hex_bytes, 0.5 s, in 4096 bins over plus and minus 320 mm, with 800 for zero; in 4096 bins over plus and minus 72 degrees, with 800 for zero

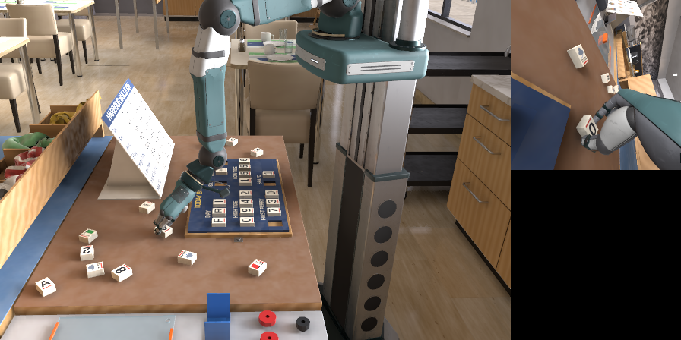R -238 718 1114, -44 87 23, -47 -1 -88, 15, tips 15 25 125, 16 67 125, 6 44 67. Base. Camera 1540, 1 44 90, 100 -2 0

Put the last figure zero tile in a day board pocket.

7DA7EF77176E6A5732FFF800800800800800800800800800800800800
